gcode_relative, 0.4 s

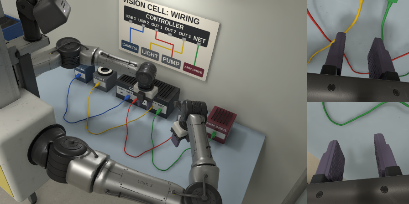R 441 -388 158, 7 16 -98, 91 -42 0, 45. L 555 -136 120, 7 1 -100, 10 -100 0, 35. Base. Camera -266 -672 968, 65 39 -65, 57 -82 8

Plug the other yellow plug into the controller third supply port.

T2 G91 G1 X-41.8 Y-5.0 Z38.9 A0.0 B0.3 C0.0 S45.8
